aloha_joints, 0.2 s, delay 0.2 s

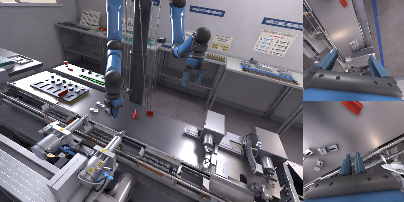R joints 2 35 54 0 -89 54, 636 -232 968, 0 0 -100, 83 56 0, 16. L joints -5 39 87 0 -113 28, 660 160 1186, 21 -2 -98, -38 92 -10, 94. Torso joints 845. Base. Camera 1265 -220 1523, -78 23 -58, 20 97 12
[-0.095, 0.678, 1.511, -0.002, -1.977, 0.497, 1.00, 0.029, 0.615, 0.938, 0.001, -1.553, 0.947, 0.17, 0.845, 0.000, 0.000, 0.000]

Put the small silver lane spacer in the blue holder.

[-0.097, 0.677, 1.515, -0.004, -1.979, 0.499, 1.00, 0.152, 0.427, 1.273, 0.001, -1.705, 0.799, 0.00, 0.845, 0.000, 0.000, 0.000]
